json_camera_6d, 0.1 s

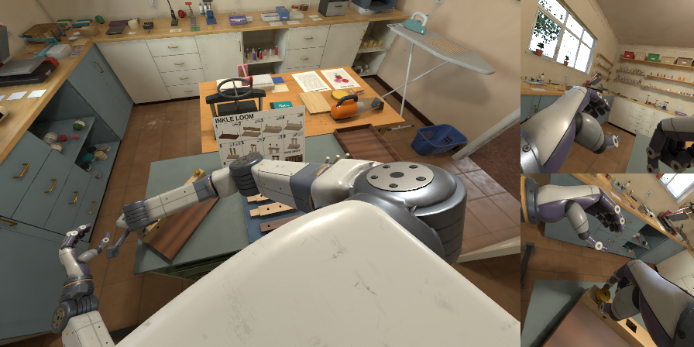R -439 210 650, -4 58 81, -95 -27 15, 11, tips 13 29 125, 17 64 126, 7 45 69, -10 42 62, -22 41 55. L -553 198 597, 12 -60 79, 79 54 29, 46, tips 15 -16 124, 20 -77 125, 4 -77 125, -13 -78 121, -28 -80 109. Base. Camera 1611, 0 -56 -83
{"right": {"position": [-0.439, 0.210, 0.650], "rotation": [-0.309, 0.765, -0.565, -0.950, -0.274, 0.150], "gripper": 0.011, "thumb": [0.013, 0.029, 0.125], "index": [0.017, 0.064, 0.126], "middle": [0.007, 0.045, 0.069], "ring": [-0.010, 0.042, 0.062], "little": [-0.022, 0.041, 0.055]}, "left": {"position": [-0.553, 0.198, 0.597], "rotation": [0.603, -0.586, -0.541, 0.789, 0.541, 0.293], "gripper": 0.046, "thumb": [0.015, -0.016, 0.124], "index": [0.020, -0.077, 0.125], "middle": [0.004, -0.077, 0.125], "ring": [-0.013, -0.078, 0.121], "little": [-0.028, -0.080, 0.109]}, "base": [0.000, 0.000, 0.000]}

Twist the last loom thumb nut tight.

{"right": {"position": [-0.439, 0.210, 0.649], "rotation": [-0.309, 0.765, -0.565, -0.950, -0.274, 0.150], "gripper": 0.011, "thumb": [0.015, 0.026, 0.125], "index": [0.015, 0.067, 0.125], "middle": [0.007, 0.045, 0.069], "ring": [-0.010, 0.042, 0.061], "little": [-0.021, 0.041, 0.054]}, "left": {"position": [-0.553, 0.198, 0.597], "rotation": [0.603, -0.586, -0.541, 0.789, 0.541, 0.293], "gripper": 0.046, "thumb": [0.015, -0.016, 0.124], "index": [0.020, -0.077, 0.125], "middle": [0.004, -0.078, 0.125], "ring": [-0.013, -0.077, 0.121], "little": [-0.028, -0.080, 0.110]}, "base": [0.000, 0.000, 0.000]}
